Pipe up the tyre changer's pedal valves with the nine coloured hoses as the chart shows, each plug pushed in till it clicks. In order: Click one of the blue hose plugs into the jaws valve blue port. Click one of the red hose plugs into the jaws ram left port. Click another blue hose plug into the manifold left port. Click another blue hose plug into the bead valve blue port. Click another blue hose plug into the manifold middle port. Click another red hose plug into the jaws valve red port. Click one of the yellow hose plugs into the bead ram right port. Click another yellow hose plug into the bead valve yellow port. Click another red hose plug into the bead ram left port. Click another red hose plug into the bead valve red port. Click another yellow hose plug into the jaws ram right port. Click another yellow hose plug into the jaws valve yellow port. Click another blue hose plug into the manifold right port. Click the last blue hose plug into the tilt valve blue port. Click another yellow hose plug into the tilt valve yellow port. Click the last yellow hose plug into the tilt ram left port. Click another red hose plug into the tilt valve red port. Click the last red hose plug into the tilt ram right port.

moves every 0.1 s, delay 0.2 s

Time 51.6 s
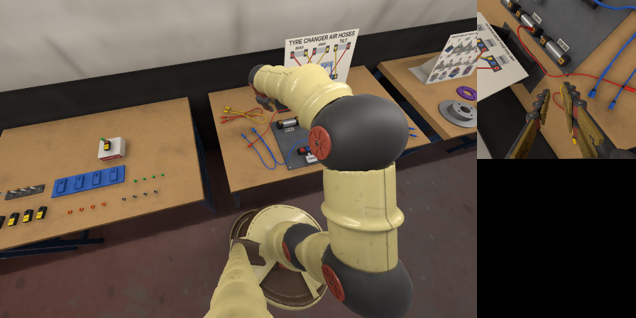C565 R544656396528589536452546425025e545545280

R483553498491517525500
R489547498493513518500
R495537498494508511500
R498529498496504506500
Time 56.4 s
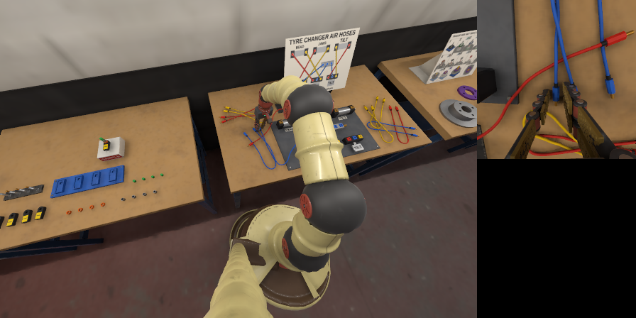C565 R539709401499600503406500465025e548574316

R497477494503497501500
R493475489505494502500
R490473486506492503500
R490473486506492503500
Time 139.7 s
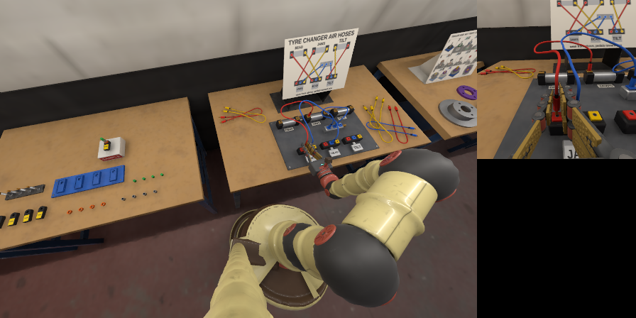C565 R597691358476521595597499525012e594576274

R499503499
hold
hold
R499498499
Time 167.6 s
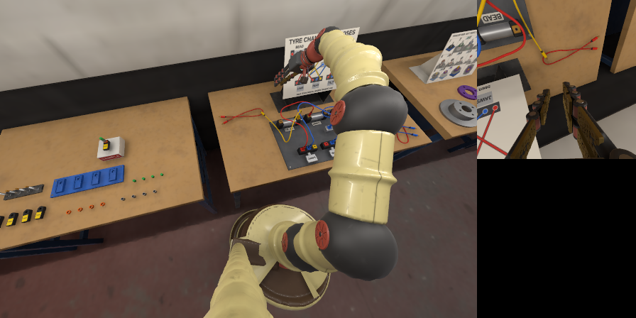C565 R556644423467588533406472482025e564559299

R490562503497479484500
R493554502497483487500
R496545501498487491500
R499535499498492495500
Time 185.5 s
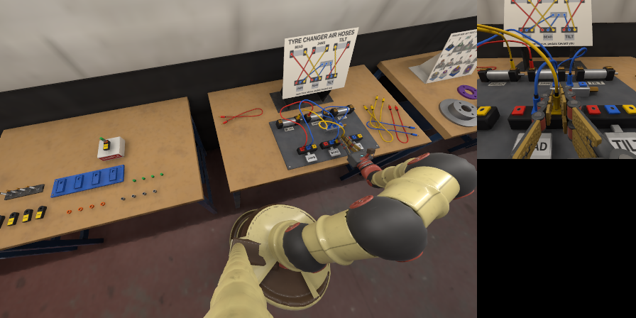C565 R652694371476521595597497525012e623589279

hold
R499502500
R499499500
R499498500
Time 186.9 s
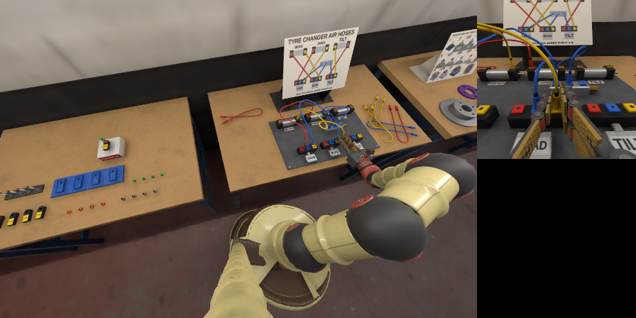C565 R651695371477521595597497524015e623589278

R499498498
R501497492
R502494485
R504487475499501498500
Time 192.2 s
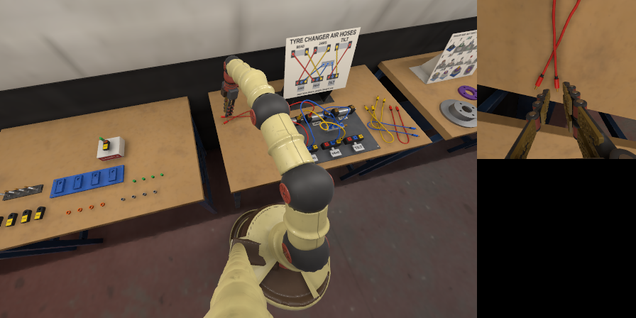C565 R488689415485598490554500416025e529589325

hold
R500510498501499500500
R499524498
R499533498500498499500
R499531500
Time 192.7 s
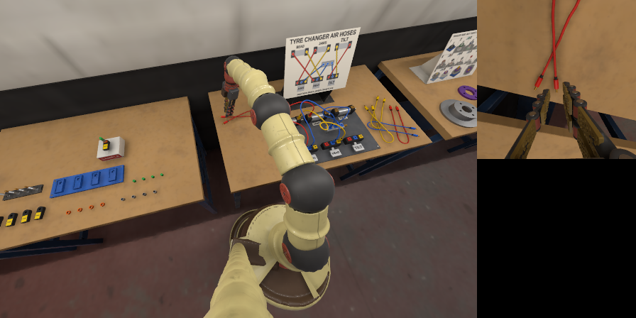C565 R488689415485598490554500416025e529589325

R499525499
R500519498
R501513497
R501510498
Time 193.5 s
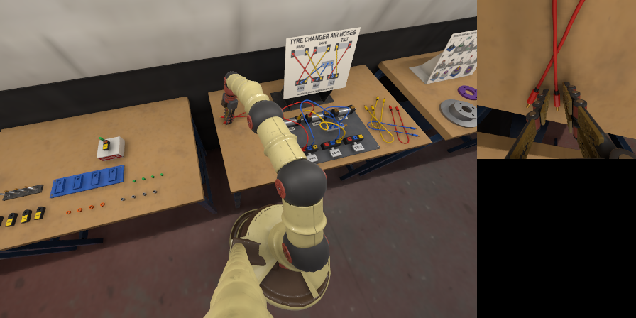C565 R487708415486599490555500417025e527599328

hold
hold
hold
R501500498
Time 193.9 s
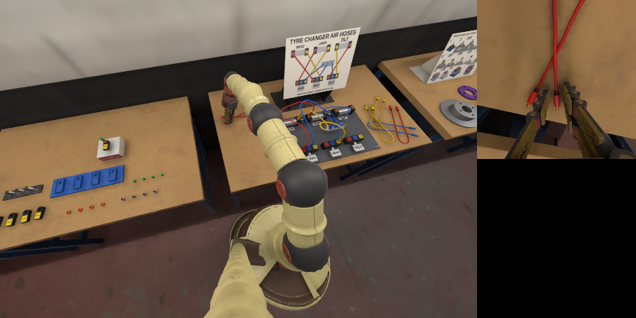C565 R487708415486599490555500417025e527600328

R501502498
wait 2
R501501499
R501500498
R501499498500500501475
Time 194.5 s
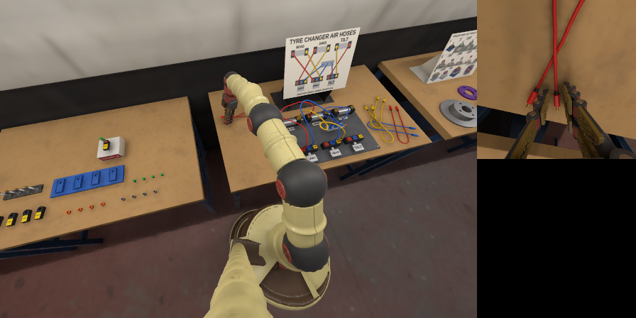C565 R487708415486599490555500417025e527601328

hold
hold
hold
hold
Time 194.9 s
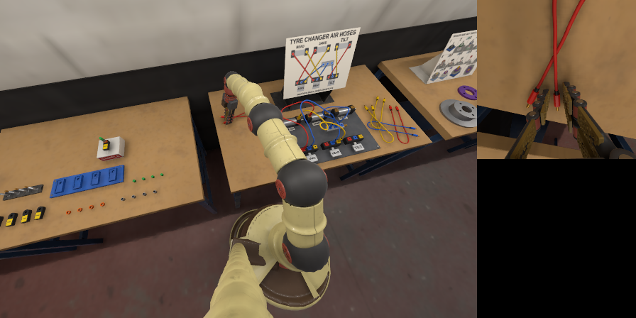C565 R487708415486598490555500417025e527600328

hold
hold
hold
hold
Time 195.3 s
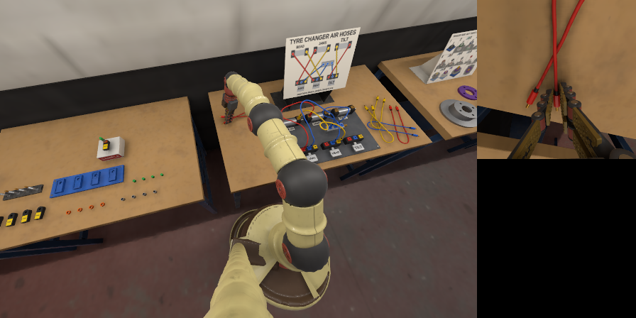C565 R487708415486598490555500417012e527600328

hold
R500497499
R500493499
R501487499
R501479498
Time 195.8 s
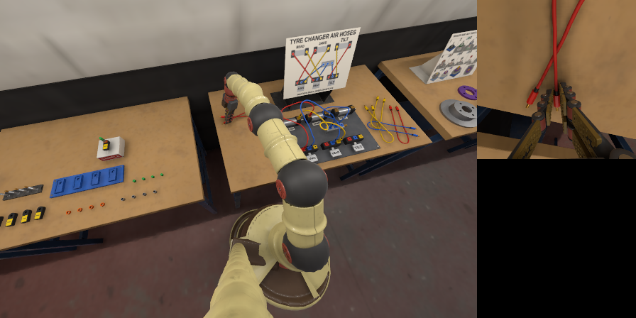C565 R487708415486598490555500417012e527600328

R502473498
R502468499
R503465500
R503466500
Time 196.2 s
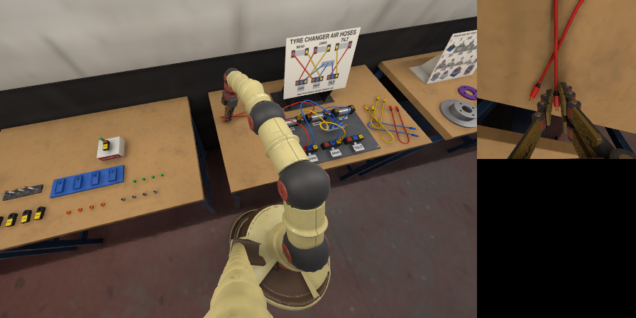C565 R487702414485598490555500417012e528596326

R503474500
R502486499
Re499510503
R501498499
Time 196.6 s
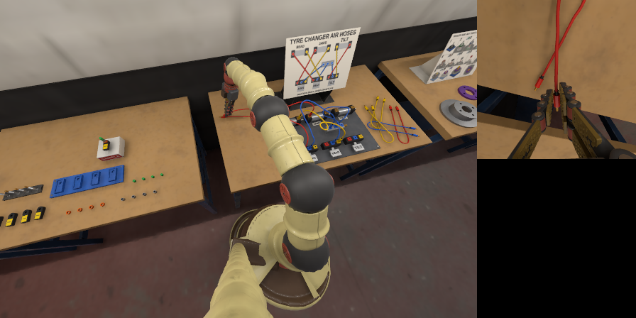C565 R488690415485598491555500417012e529590325

hold
hold
R504481496
R508464493501499500500
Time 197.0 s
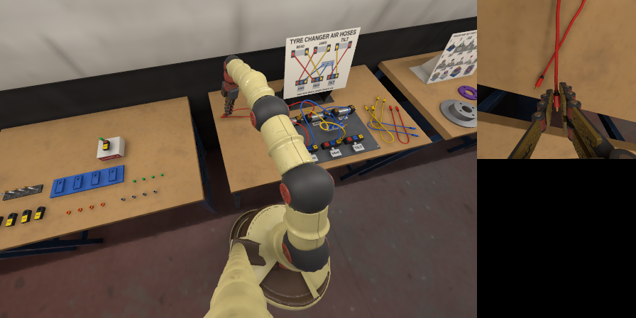C565 R488689415485598490555500417012e529591325

R515446488501497499500e507476488
R523443481501496498500e509473485
R529439479502494496500e510468479
R532438478504493493500e510464475
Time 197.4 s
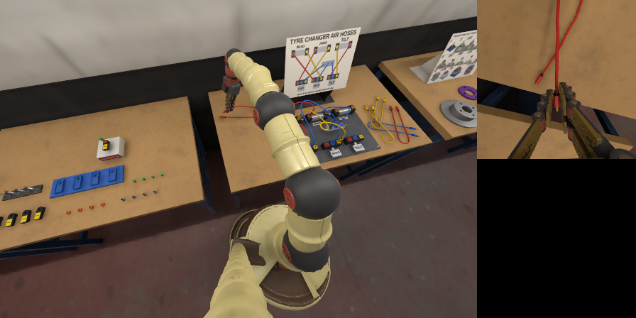C566 R491677413486599491557501418012e531583320

R534439477506493490500e508464469
R535440476508493488500e507465464
R535440476511493486500
R536442476513493484500
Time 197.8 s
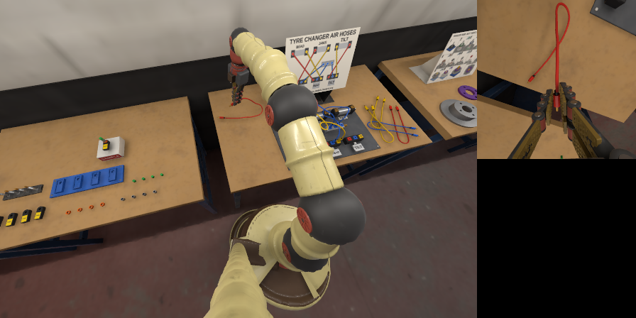C565 R503654405494600497563501423012e536566307

R537455479517493480500
R537475483520493477500
R535507491523494476500
R532532497524494477500
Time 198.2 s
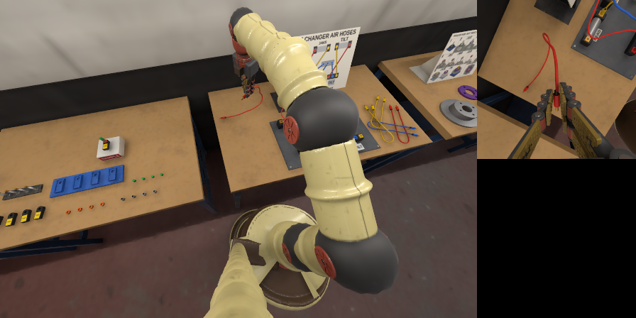C565 R517632397514598516571501429012e539551286

R529548501525494477500
R526549502526494478500
R522547501526495479500
R520544500526495480500
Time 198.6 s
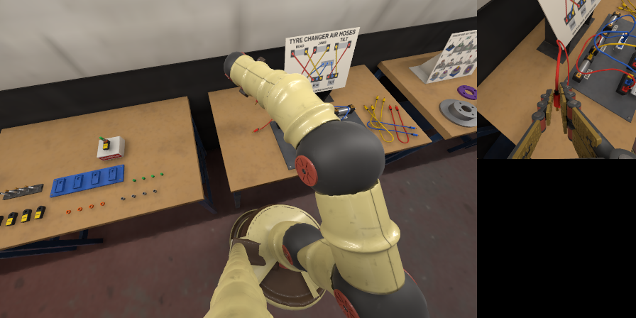C565 R531641396540579547576500436012e541553272

R520543501526495481500
R520545503526495482500
R517544505522495485500
R514542507516496490500
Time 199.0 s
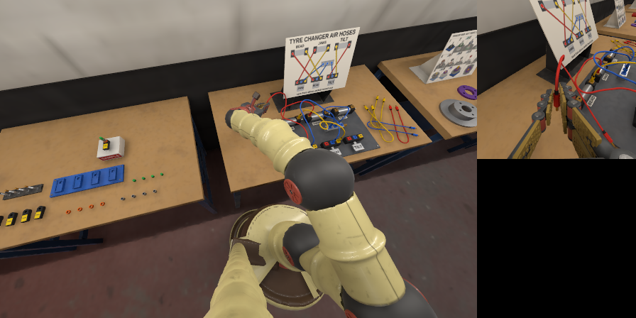C565 R539659397554545571580499440012e540569270

R511535508509497494500
R510528507505499497500
R507516503
R503506500
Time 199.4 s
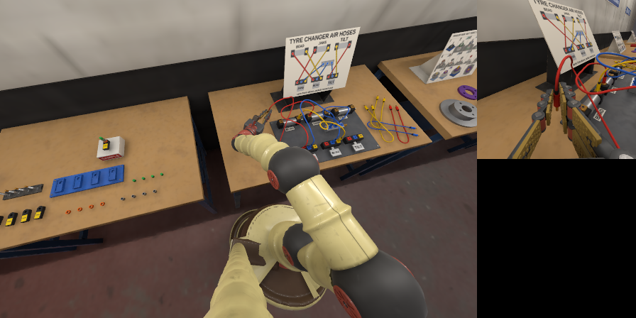C565 R545674399555520581583500444012e536584281

Re491485522
Re491485521
Re493489517
hold
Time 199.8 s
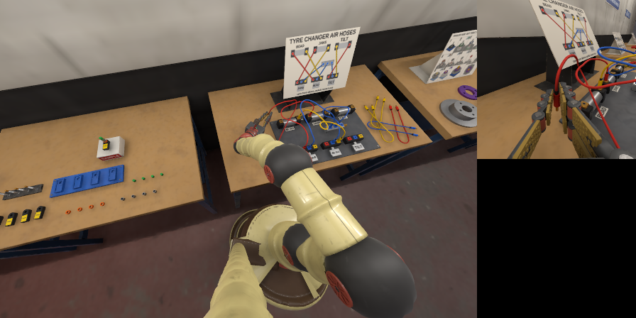C565 R547680401555516582583500444012e535586285

hold
hold
hold
R519500491
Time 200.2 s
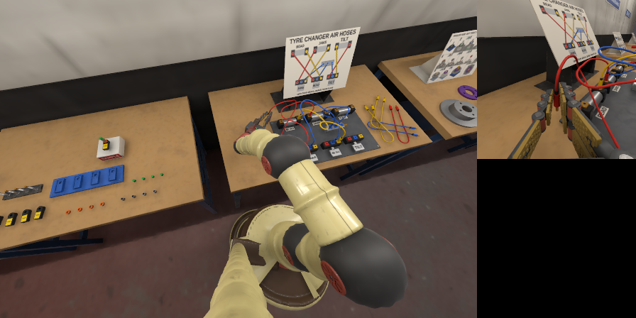C565 R547681401555517582583500444012e533584288

R537502484
R545505481
R539505486
R529507497
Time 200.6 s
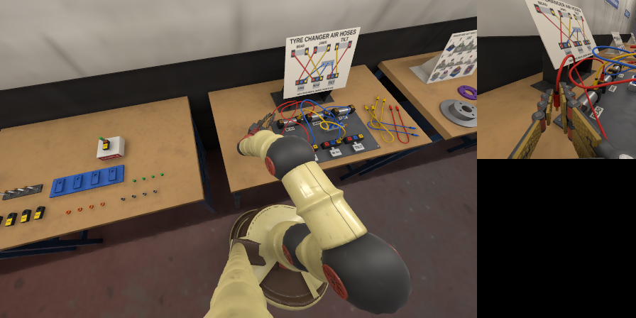C565 R554681398555517582583500444012e537583286

R521507508
R514505514
R511503514
R508501508
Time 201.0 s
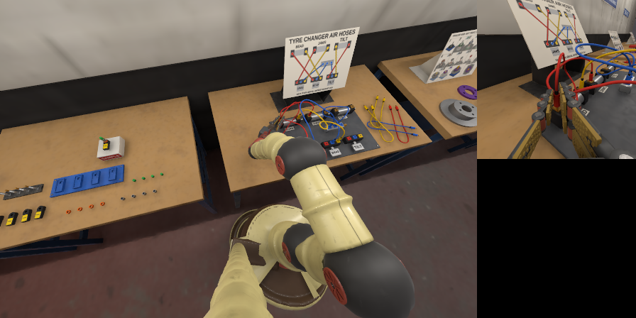C565 R565684396555517582583500445012e541584288

R505500503
R502498500
Re495488522
Re496488522
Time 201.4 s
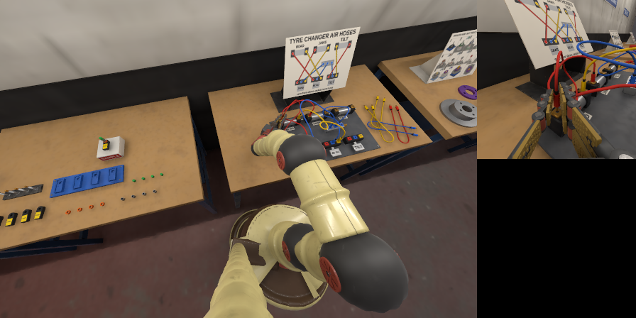C565 R569686401555517582583500444012e543586290

Re497491518
hold
hold
hold
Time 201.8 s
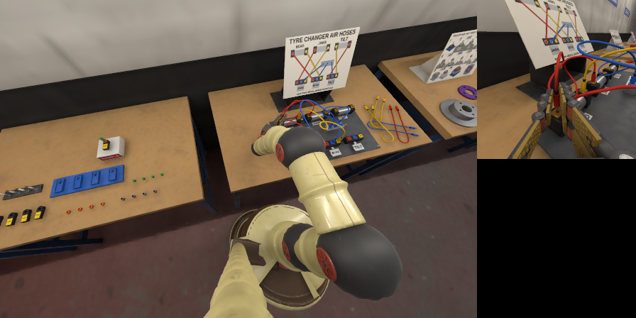C565 R569686401555517582583499444012e542583294

hold
hold
hold
hold
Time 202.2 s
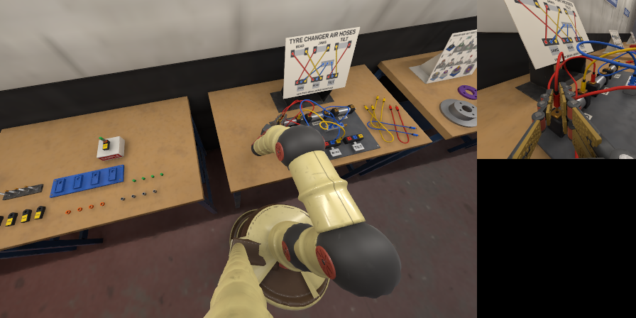C565 R569686401555517582583500444012e542583294

R500500498
R500501498
R500502498
R501501499
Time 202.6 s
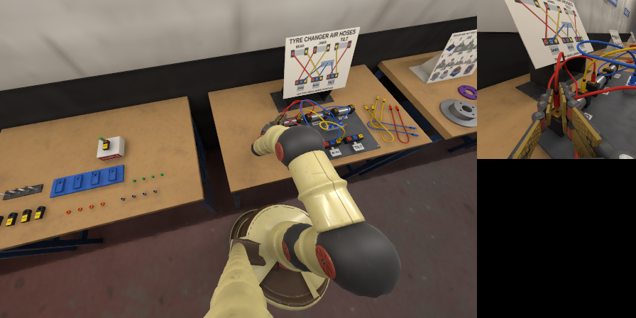C565 R569686401555517582583500444012e542583294

R501500499
hold
R500499499
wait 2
R500500499
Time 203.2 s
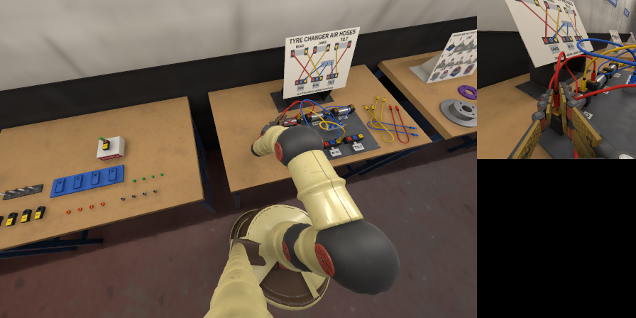C565 R569687401555516582583500444012e542584295

R500501499
hold
hold
R500501499
R500501498
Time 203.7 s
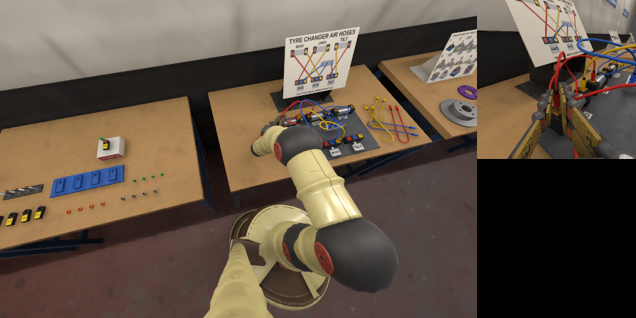C565 R569688401555516582583499444012e541585296

hold
hold
hold
R500504499
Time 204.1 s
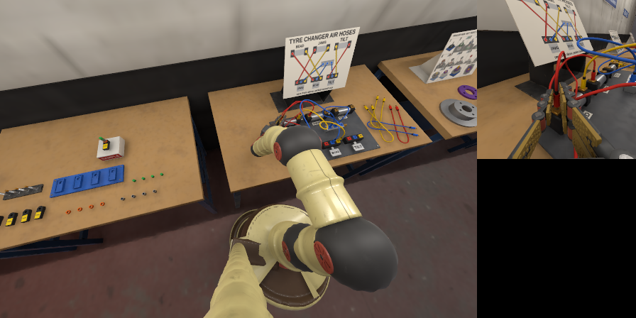C565 R569688401555516582583499444012e541585296

R500507499
R500509499
R500510499
R500510499
hold
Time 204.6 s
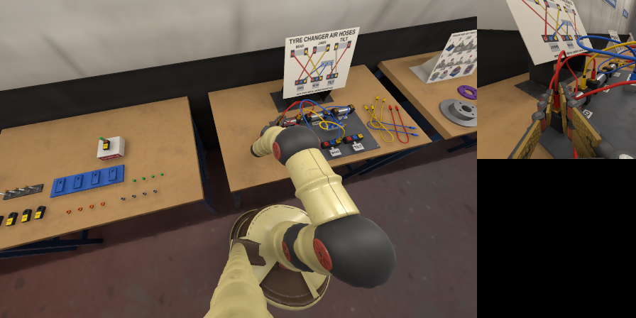C565 R569690402556515582583499444012e541587298

hold
R500503498
R500500498
R500498498
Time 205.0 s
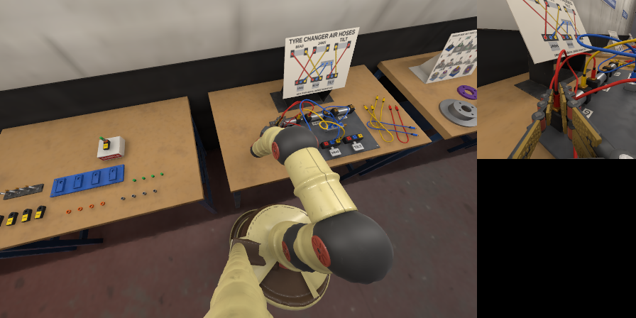C565 R569691402556515582583499444012e541588299

R500497498
hold
hold
R500498498
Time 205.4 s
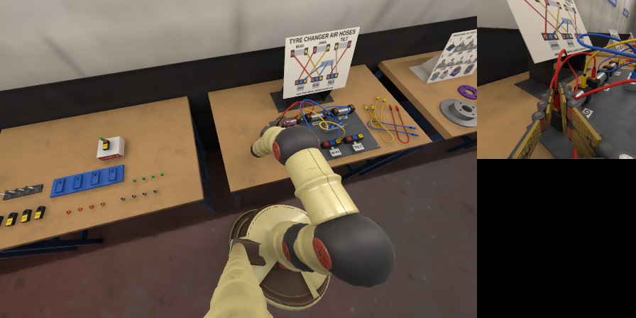C565 R569691401555516582583499444012e541587297

R500499499500500500514
R500499499500500500509
hold
hold
hold
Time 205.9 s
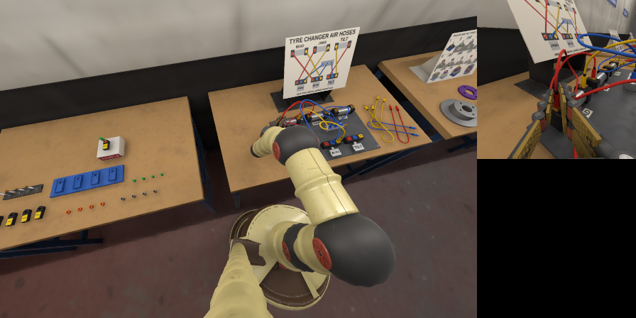C565 R569691401556516582583499444012e541587297

hold
R501498497
R498497493
R493494487
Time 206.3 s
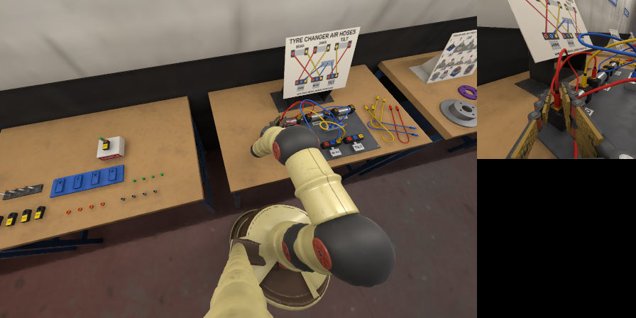C565 R569691401555516582583499444021e541587297

R486488478499499499500
R482482472497499498504
R481479471489505493500
R484477473481512488500
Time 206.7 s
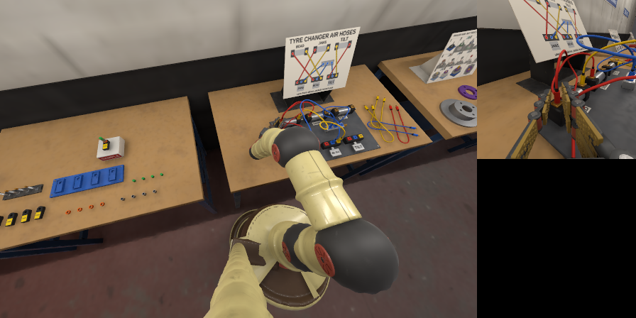C565 R566689396555517582583498444021e540584293

R485479477475517489500
R487481480472519494500
R489481482471518501500
R491480482470517507500
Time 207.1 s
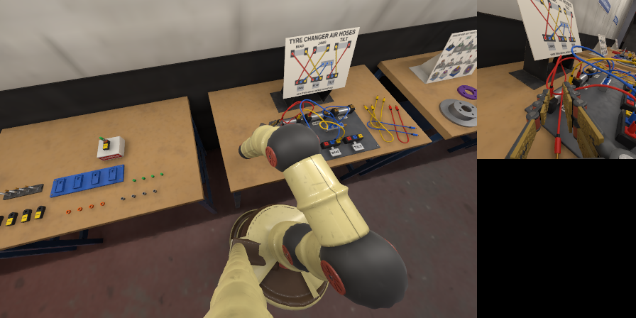C565 R559681386567526570574475438025e533573289

R493482483471514513500
R495485486473512518500
R498489489475509521500
R500491491477507524500
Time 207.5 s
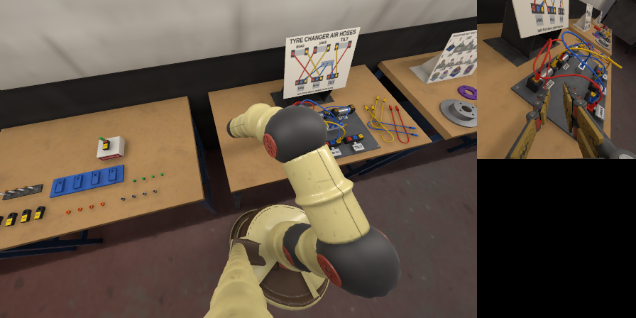C565 R555674379576553538563454437025e532559289

R503494493479505527500
R506496494482503529500
R509499496485502530500
R510502497488501531500
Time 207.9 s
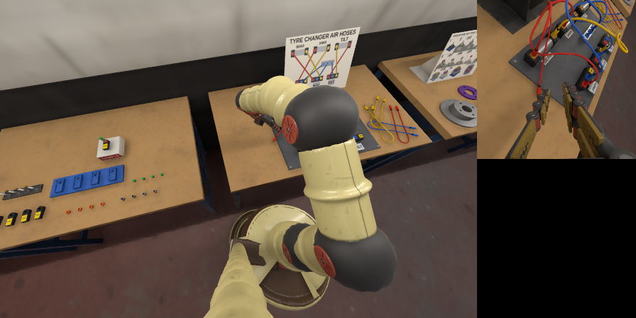C565 R554671375557582509571456445025e539550289

R510505499491500532500
R511508499494500531500e532501516
R512514501496500526500e528507519
R513521501497501519500e524514523
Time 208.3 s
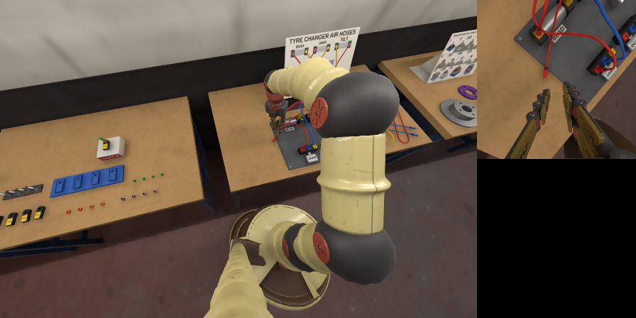C565 R557673373519598492584479450025e550547291

R510528500496501511500e516520524
R507525500497501504500e509518522
R503515499498501501500e504512515
Re501506507
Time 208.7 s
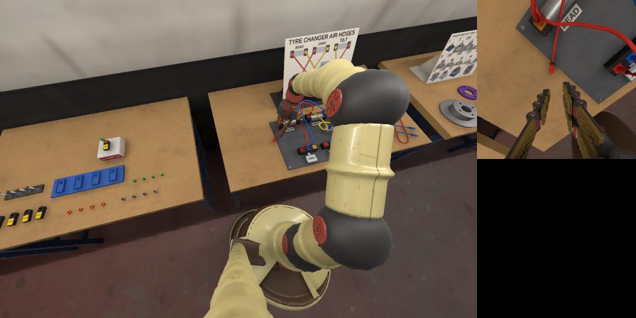C565 R560681374493599487586500450025e559552299

R501498498
hold
hold
R501515507504504497500
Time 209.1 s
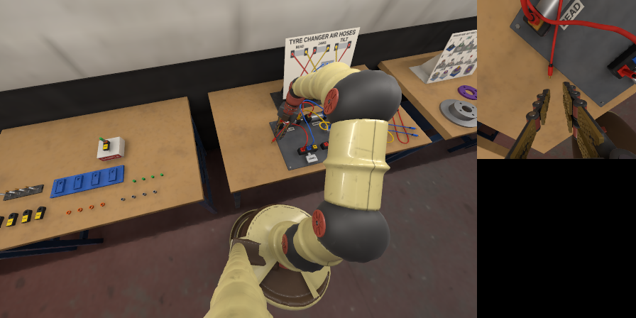C565 R561686374490598484586500449025e560554301

R501531514509509494500
R501541516511512492500
R501538516512511492500
R501531510508507495500
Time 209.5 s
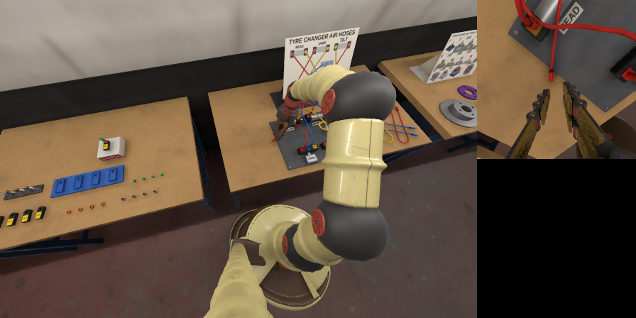C565 R561692377494599490583500444025e559556303

R501522503504503498500
R502514500
R501510499
R501505499
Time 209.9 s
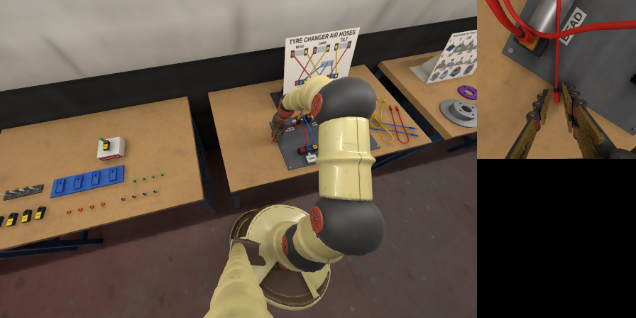C565 R562705381500600500577500436025e558561306

hold
hold
R500503499
R500501499501500500475
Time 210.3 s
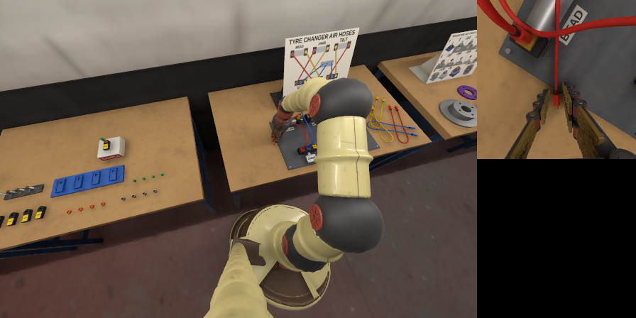C565 R562707382501600501577500436025e558563308

hold
hold
hold
hold
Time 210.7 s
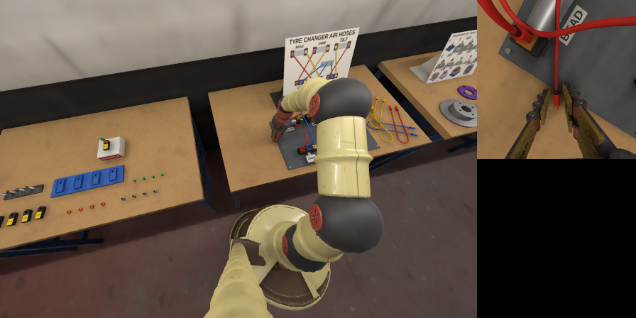C565 R562707382501600501576499436025e558563308

R500500498
hold
hold
R501499498
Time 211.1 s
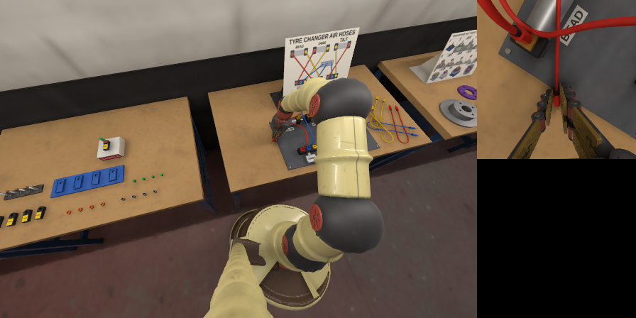C565 R562707382501600501577500436012e558562307

R501496498
R501491498
R500479498
R499467497
